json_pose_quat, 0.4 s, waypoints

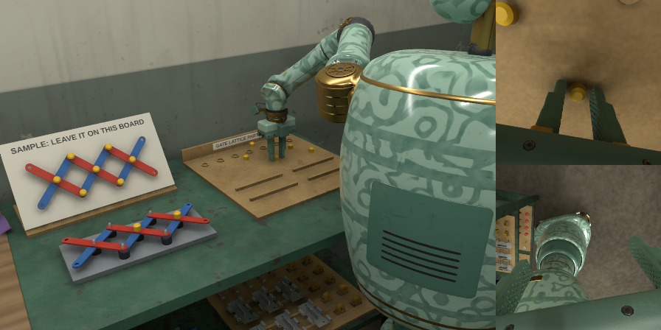R 344 -201 332, 0 0 -100, 0 -100 0, 110. L 348 570 25, 0 0 -100, 92 -38 0, 27. Base. Camera -804 -140 628, 74 53 -42, 57 -82 -3
{"right": {"position": [0.344, -0.201, 0.332], "rotation": [0.000, -1.000, 0.000, 0.001], "gripper": 0.110}, "left": {"position": [0.348, 0.570, 0.025], "rotation": [0.001, 0.831, 0.557, -0.001], "gripper": 0.027}, "base": [0.000, 0.000, 0.000]}

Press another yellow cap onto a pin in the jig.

{"right": {"position": [0.344, -0.201, 0.331]}, "left": {"gripper": 0.000}}
